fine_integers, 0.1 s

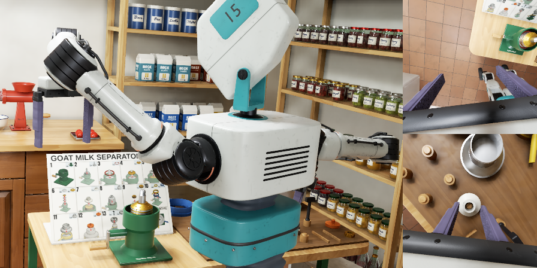R 295 -568 875, 15 7 -99, 44 -90 0, 52. L 426 310 1208, 0 0 -100, 0 -100 0, 128. Base. Camera -799 1010 1530, 70 -69 -20, -69 -72 8
29454,-56796,87537,-30149,-6924,-2607,5198,42572,31022,120772,31414,3,3,12800,0,0,0

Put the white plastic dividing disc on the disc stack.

29462,-56788,87292,-30156,-6922,-2599,5198,42576,30992,120748,31415,2,4,12800,5,-2,-2
